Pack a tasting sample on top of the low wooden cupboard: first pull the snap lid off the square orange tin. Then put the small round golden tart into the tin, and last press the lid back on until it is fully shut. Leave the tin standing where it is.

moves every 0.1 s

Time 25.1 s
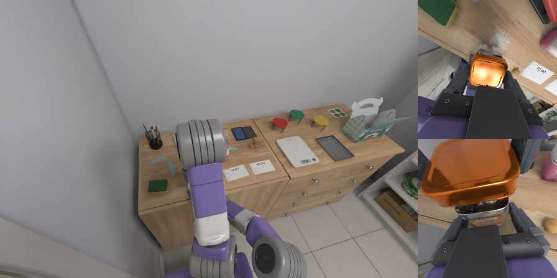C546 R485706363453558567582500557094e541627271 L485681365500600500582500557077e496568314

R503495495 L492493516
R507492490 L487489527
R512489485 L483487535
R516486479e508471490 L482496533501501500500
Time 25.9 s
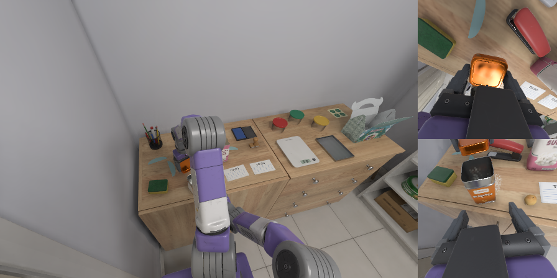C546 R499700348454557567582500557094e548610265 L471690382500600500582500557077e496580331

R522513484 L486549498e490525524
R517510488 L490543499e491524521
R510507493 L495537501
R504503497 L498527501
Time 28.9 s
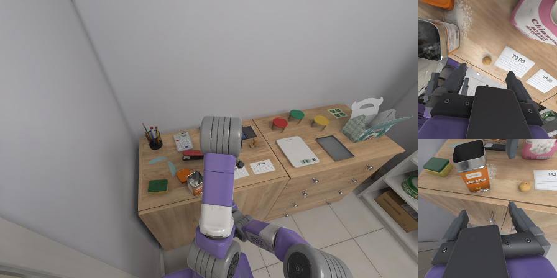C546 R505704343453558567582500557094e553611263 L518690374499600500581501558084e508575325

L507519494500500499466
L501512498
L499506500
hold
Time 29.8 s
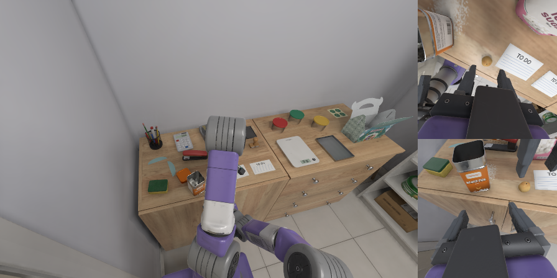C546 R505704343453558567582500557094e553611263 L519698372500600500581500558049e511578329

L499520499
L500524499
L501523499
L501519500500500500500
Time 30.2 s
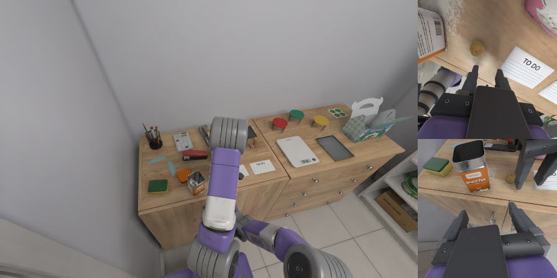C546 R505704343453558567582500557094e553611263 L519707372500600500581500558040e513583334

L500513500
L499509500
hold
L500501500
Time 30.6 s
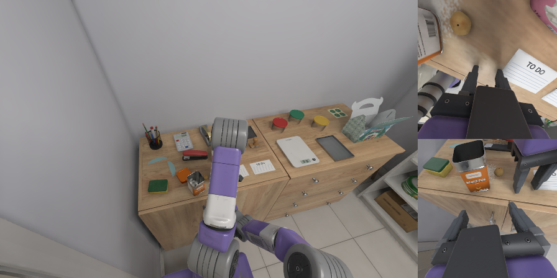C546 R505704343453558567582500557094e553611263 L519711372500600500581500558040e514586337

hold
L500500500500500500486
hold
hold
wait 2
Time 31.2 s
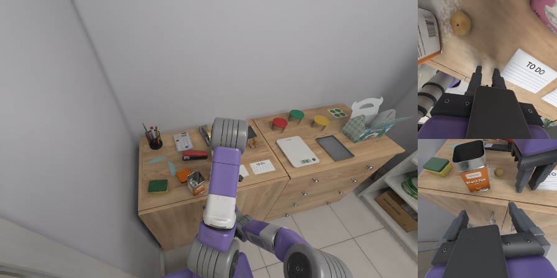C546 R505704343453558567582500557094e553611263 L519711372500600500581500558026e514586337

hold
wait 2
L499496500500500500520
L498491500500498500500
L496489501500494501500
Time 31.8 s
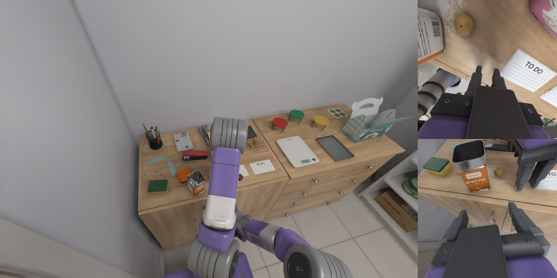C546 R505704343453558567582500557094e553611263 L518708372500600500580500560026e514585336

L494489502501490503500
L492491504501486504500
L491494505501483504500
L490496506501482504500
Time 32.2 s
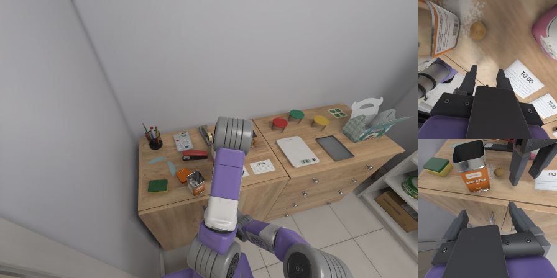C546 R505704343453558567582500557094e553611263 L515705374494600501564503576046e516583333

L490497506501482505500
L490497505502481505500e506501500
L490496505502481505500
L490495505501482504500
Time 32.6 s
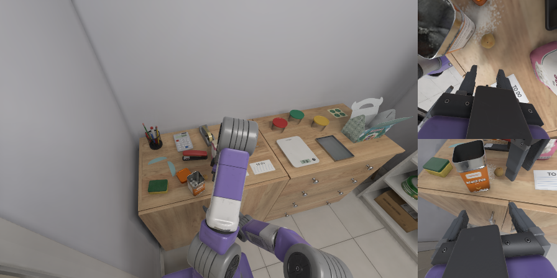C546 R505704343453558567582500557094e553611263 L510703376487599500540505592046e519583333

L491495504501482504500
L490496504502482505500
L491496504502482505500
L490496504501482504500
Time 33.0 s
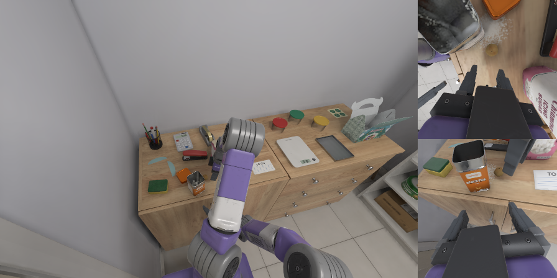C546 R505704343453558567582500557094e553611263 L506701378481598498513504599046e522584333

L489495504501482504500
L489496504501481505500
L490497503501482505500
L491497503501483504500
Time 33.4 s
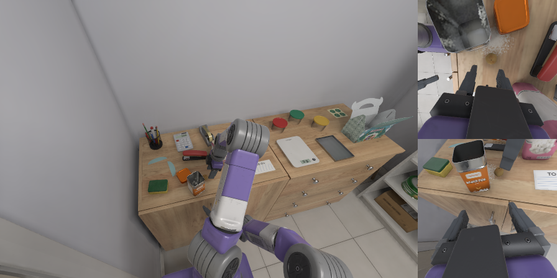C546 R505704343453558567582500557094e553611263 L502699379475597493484503599046e526587334

L491495503502484504500
L493496502501487503500
L496498502501492502500
L497500501500496501500
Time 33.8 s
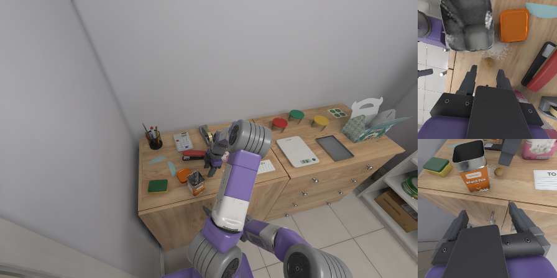C546 R505704343453558567582500557094e553611263 L499698380473596491468500595046e528588335

hold
hold
hold
L497509501500500500494
L494519501
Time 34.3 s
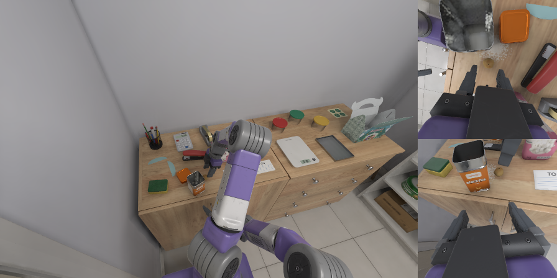C546 R505704343453558567582500557094e553611263 L498700381473596490467500594046e528590336

L493524500
L493523499500501500504
L494518498
L496512498
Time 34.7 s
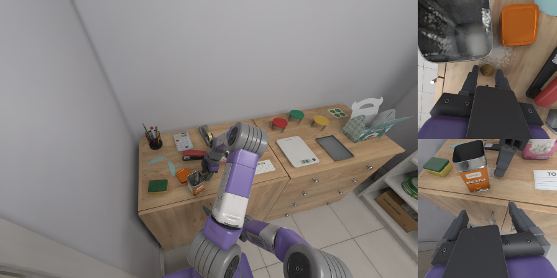C546 R505704343453558567582500557094e553611263 L495709380473596490468501595040e528596341

L498506499501500500500
L499502500
hold
L500500500500500500486
L500500500
hold
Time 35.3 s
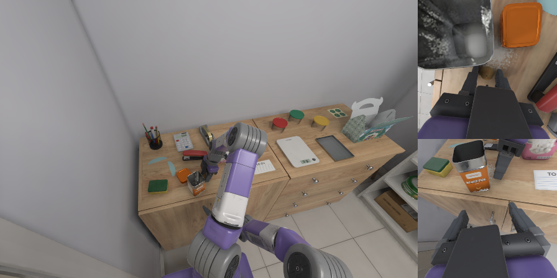C546 R505704343453558567582500557094e553611263 L495711380473596491468500595040e528597341

hold
hold
hold
hold
hold
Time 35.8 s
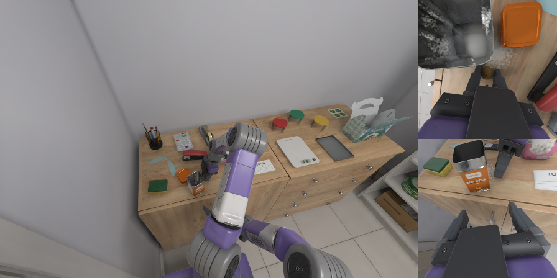C546 R505704343453558567582500557094e553611263 L495711380473596491468500595030e528597341

L501495500
L502488501500501500500
L503478500500504499500
L504470499499507498500
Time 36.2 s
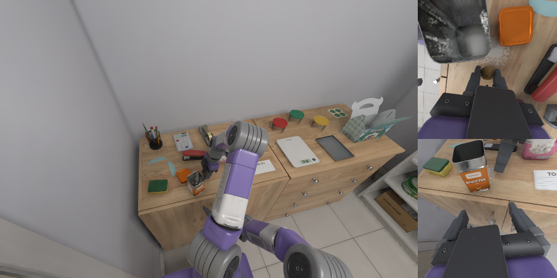C546 R505704343453558567582500557094e553611263 L496704380473596492472500596030e527593338

L503466498498512497500
L503465497498516497500
L503464497499517497500
L503464496499517496500
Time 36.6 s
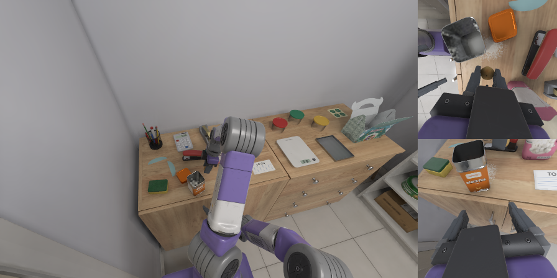C546 R505704343453558567582500557094e553611263 L497688379477597496495503600030e520580329

L500471496498517496500
L497480496498517496500
L496489496498518496500
L496494494498518496500
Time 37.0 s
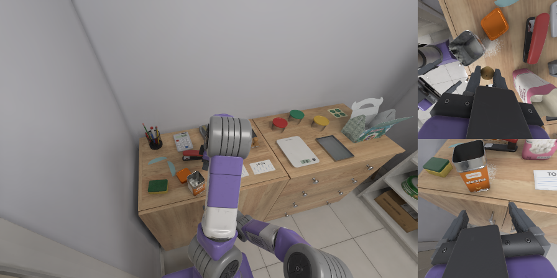C546 R505704343453558567582500557094e553611263 L496680377482598499523505597030e511573322

L494496493499517496500
L493497492499517496500
L493497492498518496500
L493497492498518495500
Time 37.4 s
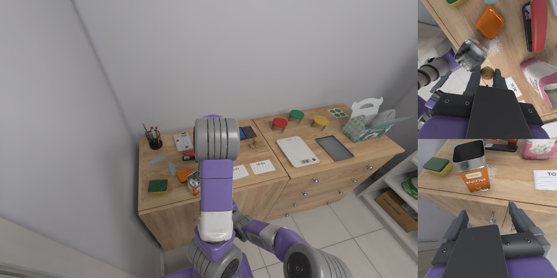C546 R505704343453558567582500557094e553611263 L493679374488599501548505587030e504570318

L493497492499517495500
L492497491499517496500
L489497489498518496500
L487498487498517496500
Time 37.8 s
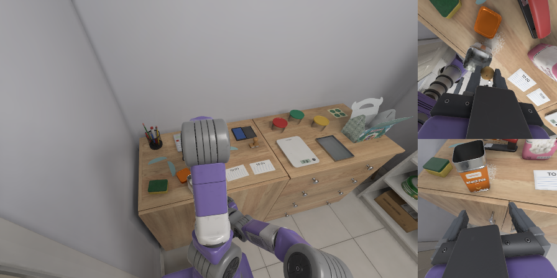C546 R505704343453558567582500557094e553611263 L489677369495600501570503571030e498568314

L487501486499516496500
L488504487499514497500
L492510491499510498500
L496514496499505499500
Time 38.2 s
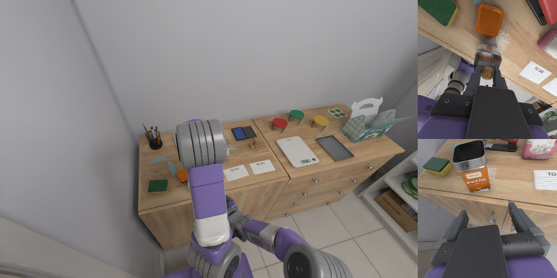C546 R505704343453558567582500557094e553611263 L485680365500600500582500558030e496568313

L498512498500502500500
L500508499
L500504500
hold
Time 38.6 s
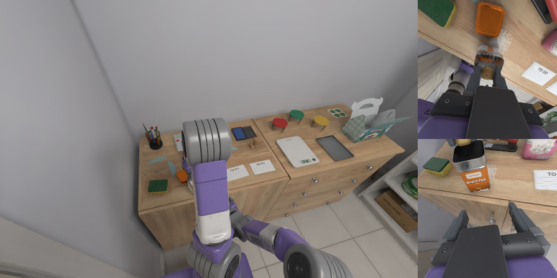C546 R505704343453558567582500557094e553611263 L484683364500600500582500557030e498569316

hold
hold
L501506500
L501513501500501500500
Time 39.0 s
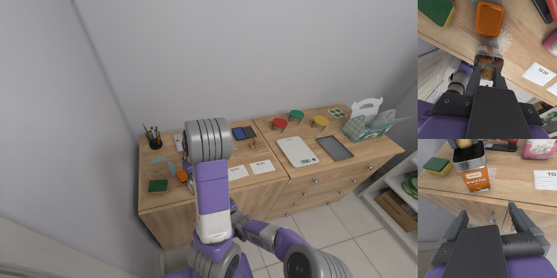C546 R505704343453558567582500557094e553611263 L485685365500600500582500557030e499570317

L500519501
L499521501
L499519501
L499515500
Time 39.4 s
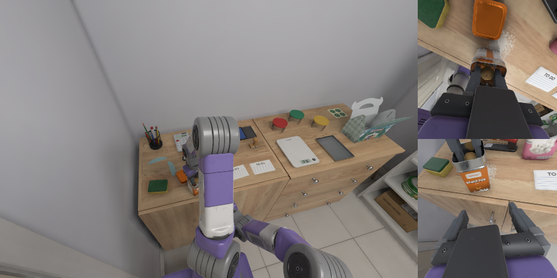C546 R505704343453558567582500557094e553611263 L484694365500600500583500556030e504574324

L500512499
L500511499
L500511500
L501511501
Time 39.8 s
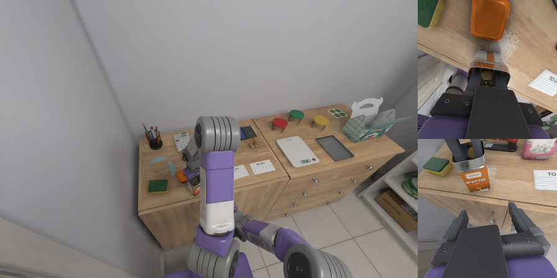C546 R505704343453558567582500557094e553611263 L484699365500600500583500556030e505577328

L500512501
L501513500
L500515500
L500515500
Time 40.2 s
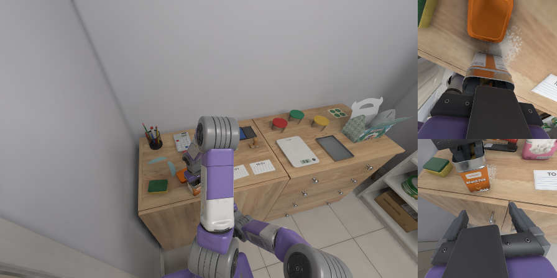C546 R505704343453558567582500557094e553611263 L485705365500600500583500556030e505581333

L501513500
L501509500500500500514
L500505499
hold
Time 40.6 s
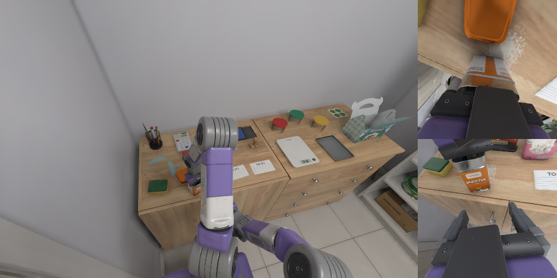C546 R505704343453558567582500557094e553611263 L485708365500600500583500556033e505584335

hold
L499500500500500500497
hold
hold
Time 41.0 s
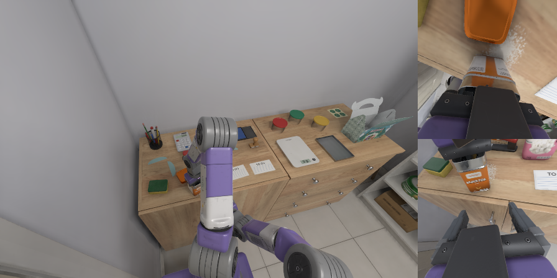C546 R505704343453558567582500557094e553611263 L485708365500600500583500556031e505584335

hold
hold
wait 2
L500497500
L501493500
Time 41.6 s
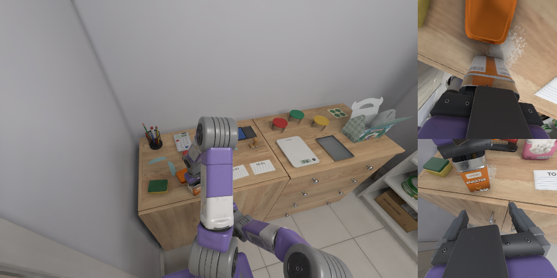C546 R505704343453558567582500557094e553611263 L484708365500600500583500556031e505583335

L500486499
L500480499
L500473499
L500468499
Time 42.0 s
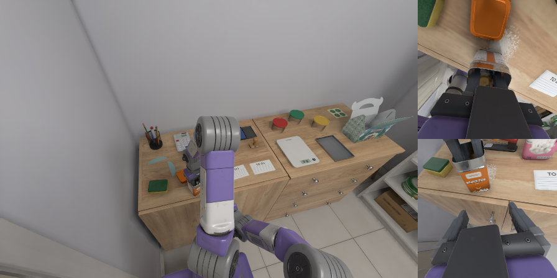C546 R505704343453558567582500557094e553611263 L484697364500600500583500556031e505578329

L500465500
L498465503
L492472510
L485483518
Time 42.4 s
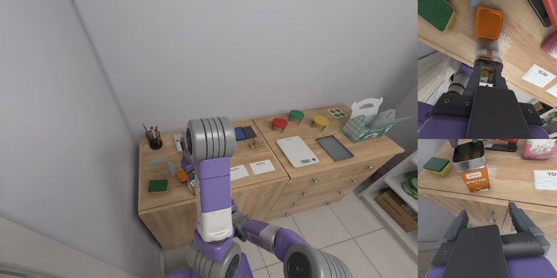C546 R505704343453558567582500557094e553611263 L482684367500600500583500556031e501571319

L476496526
L471507530500500500540
L472517528500500500540
R500500500 L477523524500499500540
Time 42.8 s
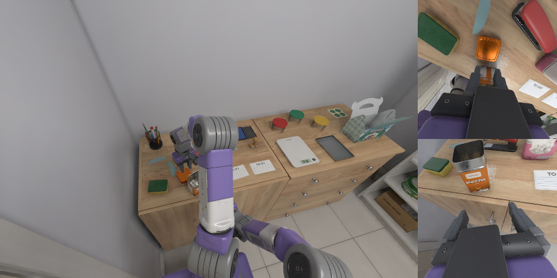C546 R505704343453558567582500557094e553611263 L471688379500600499583501556031e504579331

L485525517500499500540
L492524509501500500540
L497517504501500500540
L499510502501500500532
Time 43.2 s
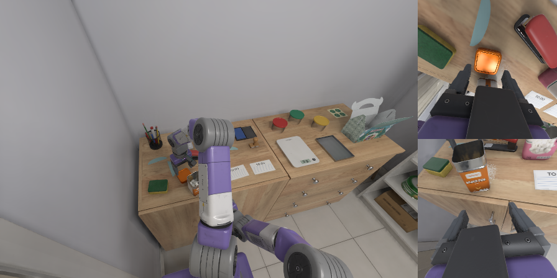C546 R505704343453558567582500557094e553611263 L467697383500600500582500557072e503588340

hold
L500502500
hold
hold
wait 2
